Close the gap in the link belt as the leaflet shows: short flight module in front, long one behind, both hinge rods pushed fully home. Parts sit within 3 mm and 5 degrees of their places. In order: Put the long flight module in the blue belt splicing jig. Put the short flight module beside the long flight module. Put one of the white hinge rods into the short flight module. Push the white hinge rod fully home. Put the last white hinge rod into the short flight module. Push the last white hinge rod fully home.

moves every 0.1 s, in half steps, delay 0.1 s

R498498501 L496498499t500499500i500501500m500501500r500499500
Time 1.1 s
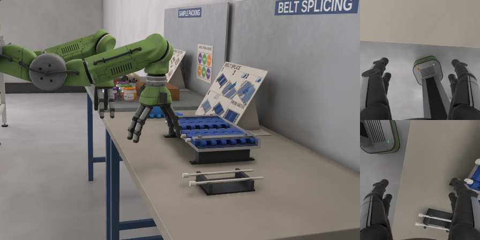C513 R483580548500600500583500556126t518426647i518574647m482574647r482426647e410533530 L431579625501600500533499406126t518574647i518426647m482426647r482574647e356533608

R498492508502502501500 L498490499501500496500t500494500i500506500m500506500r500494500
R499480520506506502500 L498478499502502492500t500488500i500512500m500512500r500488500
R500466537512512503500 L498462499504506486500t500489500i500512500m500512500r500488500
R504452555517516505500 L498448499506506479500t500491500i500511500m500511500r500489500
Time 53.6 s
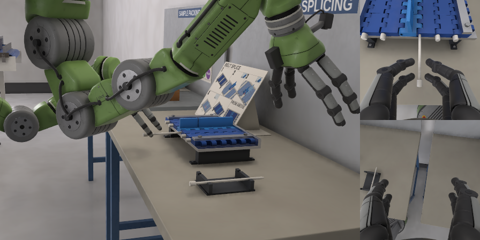C513 R560531428544587523546500411126t518426647i518574647m482574647r482426647e483527445 L477584583558579517529500404022t519519646i518481646m482481647r482519646e383574545

L439526463498500506500
L459528466498500506500
L475524477
L500514492499500504500
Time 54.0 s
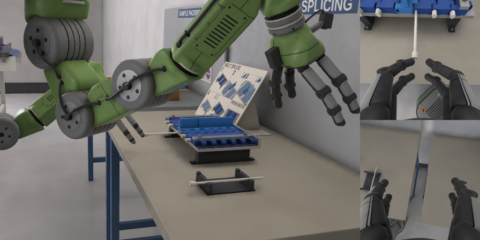C513 R560531428544587523546500411126t518426647i518574647m482574647r482426647e483527445 L465589576556581517529500404022t519519646i518481646m482481647r482519646e371579539

L522504504
L540500513
L552498516
L559496518
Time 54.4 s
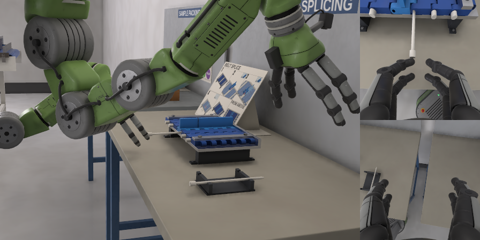C513 R560531428544587523546500411126t518426647i518574647m482574647r482426647e483527445 L471591577554582517529500404022t519519646i518481646m482481647r482519646e374578540

L561496518
L561498518
L559498518
L552496516
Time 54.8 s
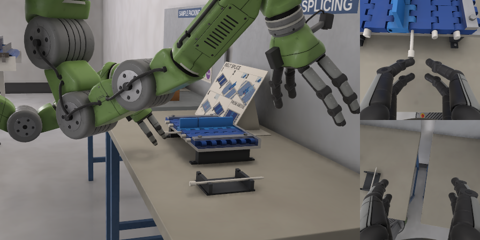C513 R560531428544587523546500411126t518426647i518574647m482574647r482426647e483527445 L485591581554582517529500404022t519519646i518481646m482481647r482519646e386574545

L542496513
L528496510
L517496505
L512498503
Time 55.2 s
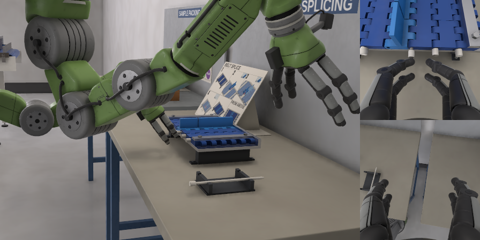C513 R560531428544587523546500411126t518426647i518574647m482574647r482426647e483527445 L494590584554582517529500404022t519519646i518481646m482481647r482519646e394570547

L511498505
L507498504501500498500i500500501
hold
hold
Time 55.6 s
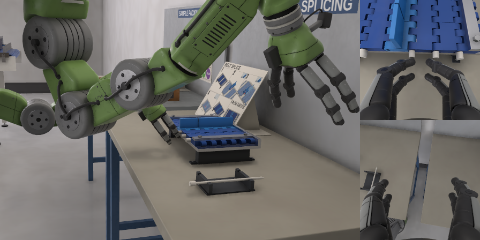C513 R559531428544587523546500411126t518426647i518574647m482574647r482426647e483527445 L495591584555582517530500405020t519519646i518483645m482481647r482519646e395569548

L493488496i500498502
L480478489
L483474464
L494468438
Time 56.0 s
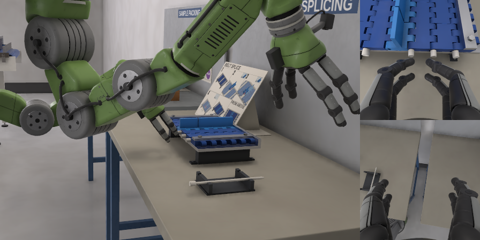C513 R560531428544587523546500411126t518426647i518574647m482574647r482426647e483527445 L494588582555582517529500404022t519519646i518481647m482481647r482519646e394570547

L512468416501500498500i500501499
L529470406
L540474403
L542476404
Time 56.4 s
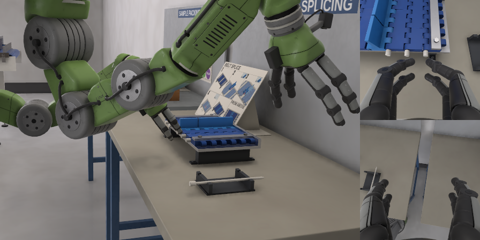C513 R560531428544587523546500411126t518426647i518574647m482574647r482426647e483527445 L498581564556581517529500404021t519519646i518482646m482481647r482519646e396568541

L538480403
L536482402501502498500
L536486402
L536490402499500498500
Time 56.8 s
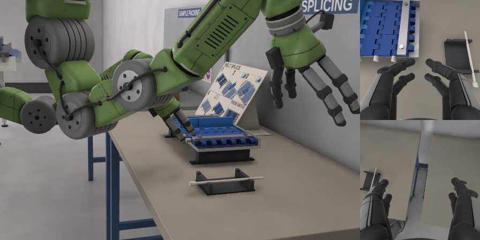C513 R560531428544587523546500411126t518426647i518574647m482574647r482426647e483527445 L507578543556581517529500404021t519519646i518482646m482481647r482519646e403564532

L539494401499500498500
L539500401
L539502401501500496500
L538504405
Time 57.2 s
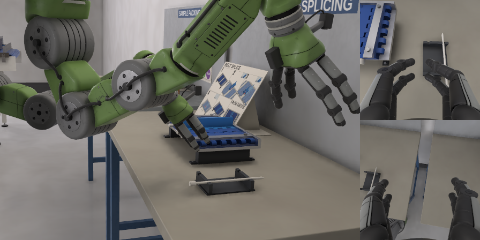C513 R560531428544587523546500411126t518426647i518574647m482574647r482426647e483527445 L516577521556581517529500404021t519519646i518482646m482481647r482519646e410558522

L536510412
L530516427499502498500
L522524458
L514528485
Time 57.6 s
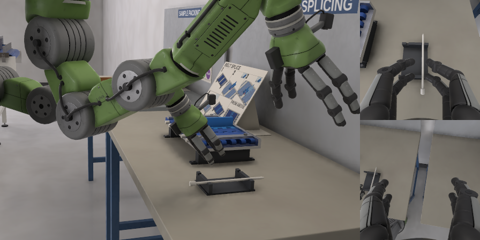C513 R560531428544587523546500411126t518426647i518574647m482574647r482426647e482527445 L524580504557580518529500404021t519519646i518482646m482481647r482519646e416552513

L504518499
L499504502
hold
hold
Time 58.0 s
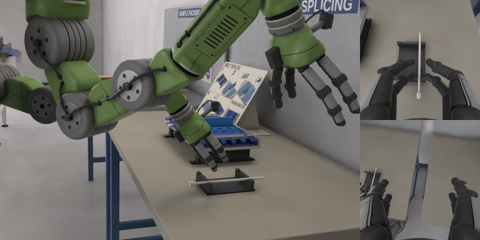C513 R560531428544587523546500411126t518426647i518574647m482574647r482426647e482527445 L526584503558580517529500404021t519519646i518482646m482481647r482519646e417551512

hold
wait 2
L505512503t500498500i500502500m500502500r500498500
L517526507i500503499m500504499r500496499
L522534510t500493498i500511496m500511496r500489496
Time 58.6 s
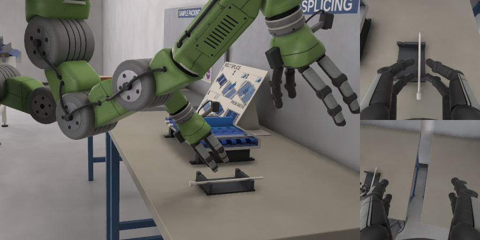C513 R560531428544587523546500411126t518426647i518574647m482574647r482426647e482527445 L527585503558580517529500404020t519519646i518482646m482481646r482518646e417551512

L524536511t500500501i500501500m500501500r500499500
L523534508t500495499i500508498m500508498r500492498
L517526505t500502501i500495502m500495502r500505502
L507514504
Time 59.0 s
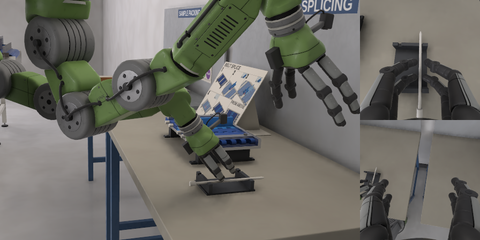C513 R560531428544587523546500411126t518426647i518574647m482574647r482426647e482527445 L533593505557580517529500404011t519515646i518488645m482487645r482512645e421548513

Lt500503501i500494502
hold
hold
Lt500498500i500502500m500502500r500498500
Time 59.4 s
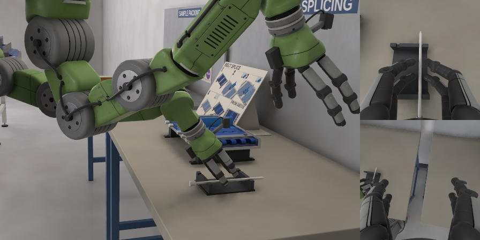C513 R560531428544587523546500411126t518426647i518574647m482574647r482426647e482527445 L534595506558580517529500404017t519516646i518484646m482484646r482516646e422547513

Lt500495500i500504500m500504500r500496500
Li500505500
Lt500495500i500505500m500504500r500496500
Lt500495500i500505500m500504500r500496500
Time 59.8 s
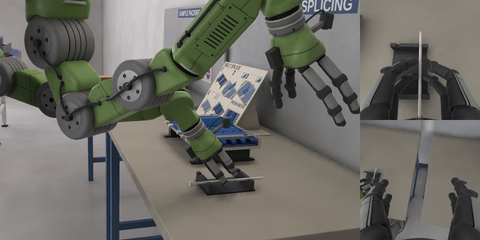C513 R560531428544587523546500411126t518426647i518574647m482574647r482426647e482527445 L534595506558580517529500404008t519512646i518487646m482487646r482513646e422547513

Lt500495500i500505500m500504500r500496500
Lt500495500i500505500m500504500r500496500
Lt500496500i500505500m500505500r500501500
Lt500498499i500504498m500504498r500496498
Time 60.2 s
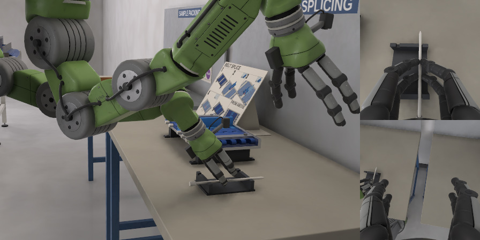C513 R560531428544587523546500411126t518426647i518574647m482574647r482426647e482527445 L534595506558580517529500404000t519506647i518492647m482490647r482510647e422547513

Lt500493496i500511494m500511494r500488494
Lt500498498i500504497m500504498r500494498
hold
Lm500503499
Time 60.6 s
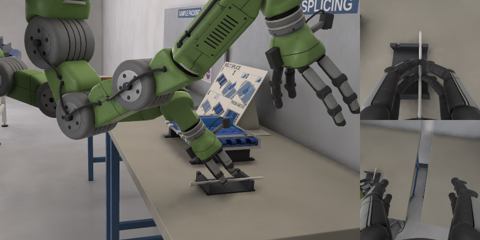C513 R560531428544587523546500411126t518426647i518574647m482574647r482426647e482527445 L534595506558580517529500404000t519506646i518493646m482491646r482510646e422547513

hold
hold
L498480499
L496460501
L486442513
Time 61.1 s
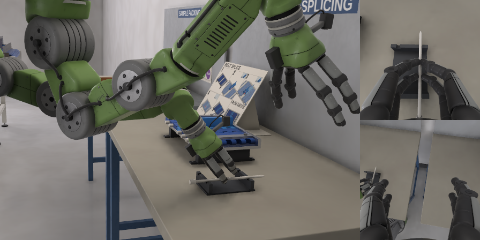C513 R560531428544587523546500411126t518426647i518574647m482574647r482426647e482527445 L534592506558580517529500404000t519506646i518493646m482491646r482510646e422547513

L473436532
L455444554
L440460571
L435470582i500503499
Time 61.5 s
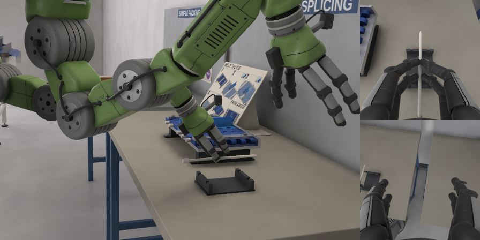C513 R560531428544587523546500411126t518426647i518574647m482574647r482426647e482526445 L527580514558580517528499404000t519506646i518493646m482491646r482510646e418550517

L435472582
L435474582
L435474582e466526534
L435478582e468524535
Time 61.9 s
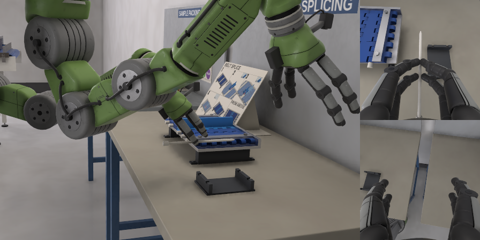C513 R560531428544587523546500411126t518426647i518574647m482574647r482426647e482526445 L514574532559579517528499404000t519506646i518493646m482491646r482510646e409559525

L434482584e466520534
L432488585e464518534
L432492585e464520534
L432498585
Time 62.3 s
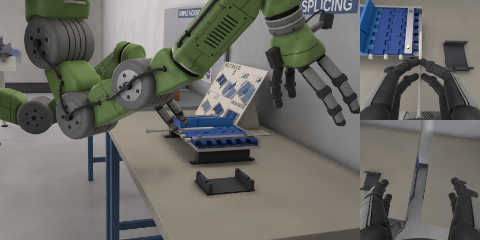C513 R560531428544587523546500411126t518426647i518574647m482574647r482426647e483526445 L499571550558579517528499404000t519506646i518493646m482491646r482510646e400564533

L432500583
L432506583
L432512585
L432514585
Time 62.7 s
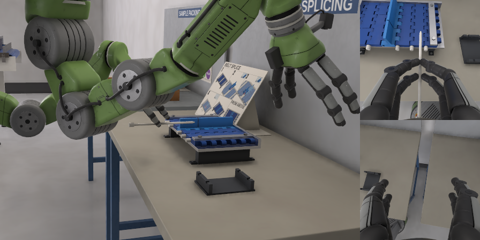C513 R560531428544587523546500411126t518426647i518574647m482574647r482426647e483526445 L485572568558579517528499404000t519506646i518493646m482491646r482510646e391569540

L432516583
L435516580
L440516577
L457518567
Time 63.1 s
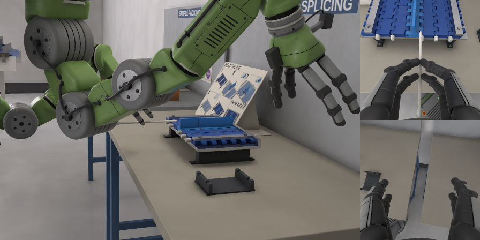C513 R560531428544587523546500411126t518426647i518574647m482574647r482426647e483527445 L471575586558580517529499404000t519506646i518493646m482491646r482510646e382572546

L477520554
L501518533
L516516519
L512508507
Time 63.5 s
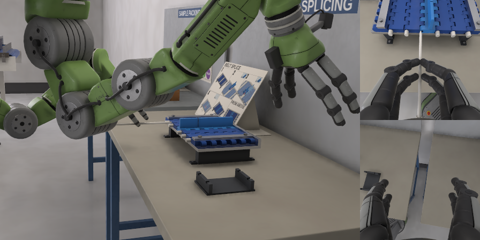C513 R560531428544587523546500411126t518426647i518574647m482574647r482426647e483527445 L469580596558580517529499404000t519506646i518493646m482491646r482510646e379573550

hold
hold
hold
L498498499
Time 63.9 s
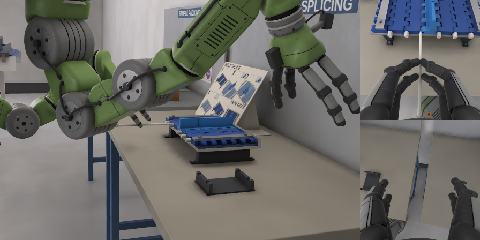C513 R560531428544587523546500411126t518426647i518574647m482574647r482426647e483527445 L470581597558580517529500404000t519506646i518493646m482491646r482510646e380573551

hold
hold
hold
hold
hold
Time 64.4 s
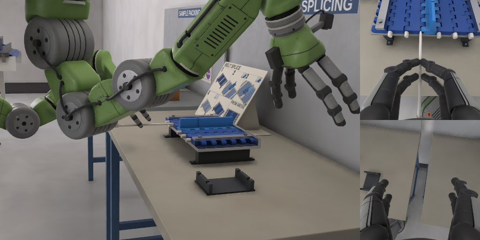C513 R560531428544587523546500411126t518426647i518574647m482574647r482426647e483527445 L470581597558580517529500404000t519506646i518493646m482491646r482510646e380573551

L499504496
L502512492
L505514491
L506510493
L505508497
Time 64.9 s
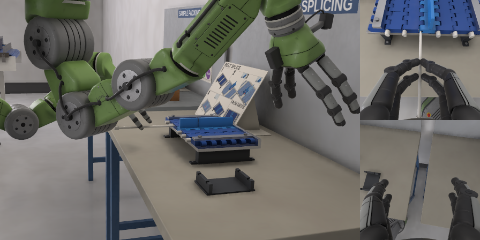C513 R560531428544587523546500411126t518426647i518574647m482574647r482426647e483527445 L471583596558580517529500404000t519506646i518493646m482491646r482510646e380574550

L504506501
L506504502
L508502502
L508500502
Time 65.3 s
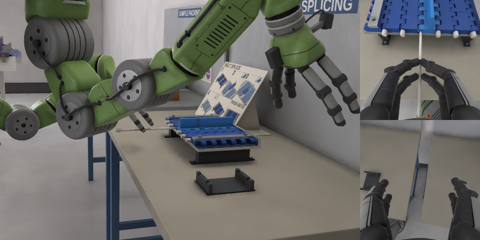C513 R560531428544587523546500411126t518426647i518574647m482574647r482426647e483527445 L473584596558580517529500404000t519506646i518493646m482491646r482510646e381574550

L506498502
L502498501
hold
hold
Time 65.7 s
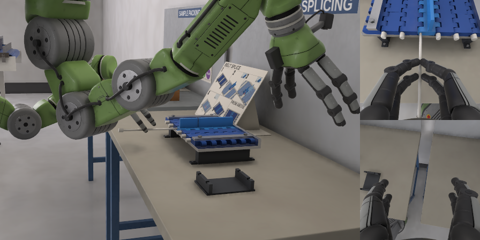C513 R560531428544587523546500411126t518426647i518574647m482574647r482426647e483527445 L475585596558580517529500404000t519506646i518493646m482491646r482510646e382574550

L511498505
L528498510
L541498511
L544498514
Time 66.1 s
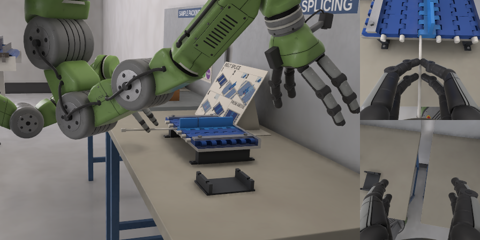C513 R560531428544587523546500411126t518426647i518574647m482574647r482426647e483527445 L478585597558580517529500404000t519506646i518493646m482491646r482510646e384573552

L544498514500498500500
L542498513
L539498510
L529498508
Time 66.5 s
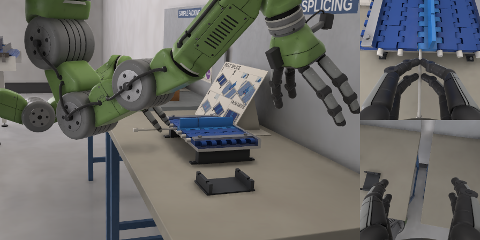C513 R560531428544587523546500411126t518426647i518574647m482574647r482426647e483527445 L488585600557580517529500404000t519506646i518493646m482491646r482510646e392568555

L515496506
hold
hold
L496498499
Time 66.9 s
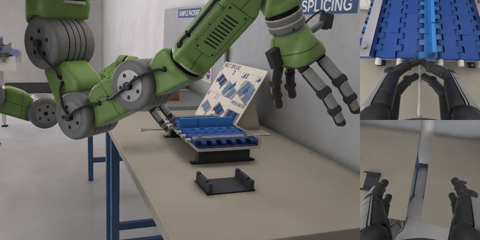C513 R560531428544587523546500411126t518426647i518574647m482574647r482426647e483527445 L493585602557580517530500404000t519506646i518493646m482491646r482510646e395566556

hold
hold
Lt500501500i500500499m500501499r500499499
Lt500508501i500493501m500495500r500504500
Lt500511500i500489500m500492500r500508500
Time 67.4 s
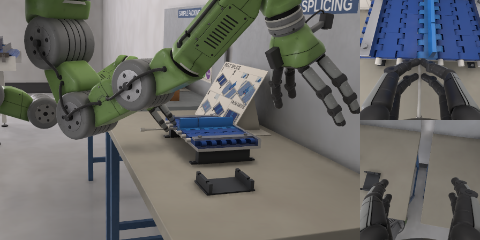C513 R560531428544587523546500411126t518426647i518574647m482574647r482426647e483527445 L493585602557580517530500404000t519507646i518493646m482490646r482510646e395566556

Lt500510500i500490501m500491500r500508500
Lm500494500
hold
hold
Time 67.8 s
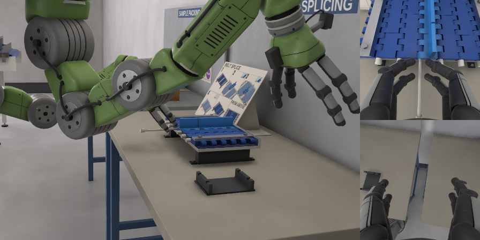C513 R560531428544587523546500411126t518426647i518574647m482574647r482426647e483527445 L493585602557580517530500404020t519518646i518482647m482481646r482518646e395566556

L494498498
L481498495
L463498490
L439500482
L420498474
